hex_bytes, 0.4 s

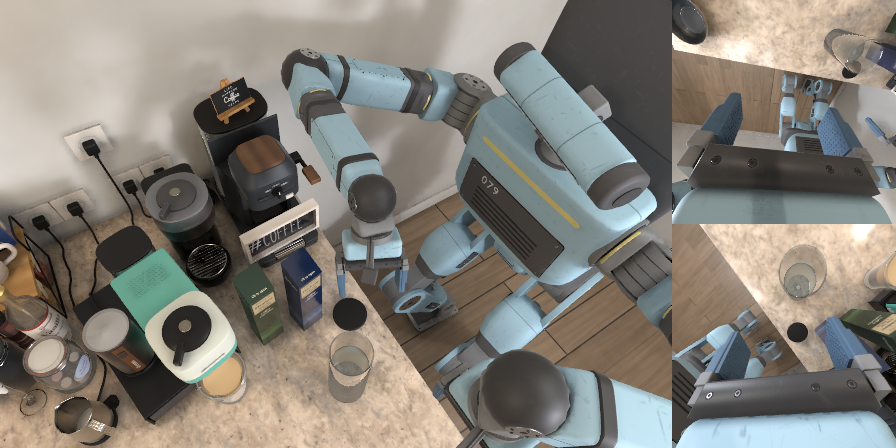R 76 726 348, 4 90 -43, -100 1 -9, 94. L 186 608 96, 0 100 0, -52 0 86, 94. Camera 1076, 2 84 55, 100 -2 0

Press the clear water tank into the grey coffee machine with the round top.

A93963A444DB963D7A0008028087FC800800800000
